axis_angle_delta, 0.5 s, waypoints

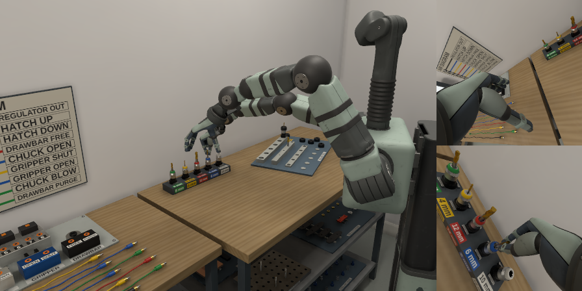R 721 -334 972, -1 0 -100, 98 -18 -1, 0, tips 13 31 106, 14 44 106, 6 37 57, -8 35 51. L 571 72 1155, 0 0 -100, -100 0 0, 81, tips 13 10 103, 18 -89 104, 3 -89 105, -11 -90 102. Base. Camera 144 1107 1579, 32 -88 -35, -94 -33 -3

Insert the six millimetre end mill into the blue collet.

right position: 0.0 0.1 -0.9; gripper: 0.0; thumb: 0.2 0.9 -0.2; index: 0.1 -0.4 -0.2; middle: 0.0 0.0 0.0; ring: 0.0 0.0 0.0
left position: 0.0 0.0 0.0; rotation: -0.23 -0.97 -0.05 0.1
base: 0.0 0.0 0.0
